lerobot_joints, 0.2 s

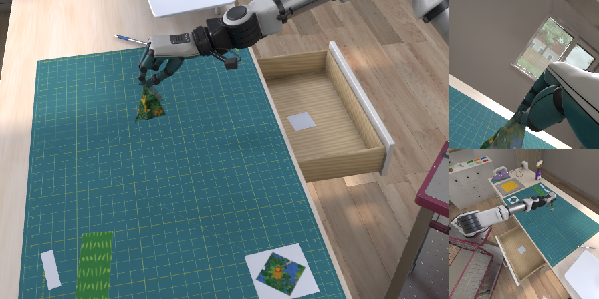R joints -68 -54 -113 87 39 -6 -88, 601 -838 1097, 42 -42 -80, 56 -57 60, 0, tips 15 40 124, 17 54 125, 6 45 63, -10 43 55. Camera 1279 -161 1832, -58 -40 -71, -56 83 -2
{"j1.pos": -67.6, "j2.pos": -53.8, "j3.pos": -112.6, "j4.pos": 87.0, "j5.pos": 39.1, "j6.pos": -6.3, "j7.pos": -88.2, "grip.pos": 0, "thumb_x.pos": 15.4, "thumb_y.pos": 40.1, "thumb_z.pos": 123.6, "index_x.pos": 16.6, "index_y.pos": 53.5, "index_z.pos": 124.7, "middle_x.pos": 6.4, "middle_y.pos": 44.8, "middle_z.pos": 63.1, "ring_x.pos": -10.1, "ring_y.pos": 42.8, "ring_z.pos": 55.4}

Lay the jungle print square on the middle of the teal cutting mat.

{"j1.pos": -74.0, "j2.pos": -52.9, "j3.pos": -117.6, "j4.pos": 83.0, "j5.pos": 40.9, "j6.pos": -5.9, "j7.pos": -87.0, "grip.pos": 0, "thumb_x.pos": 15.5, "thumb_y.pos": 46.1, "thumb_z.pos": 121.6, "index_x.pos": 16.8, "index_y.pos": 47.7, "index_z.pos": 122.6, "middle_x.pos": 6.3, "middle_y.pos": 44.2, "middle_z.pos": 63.4, "ring_x.pos": -10.0, "ring_y.pos": 41.9, "ring_z.pos": 56.1}
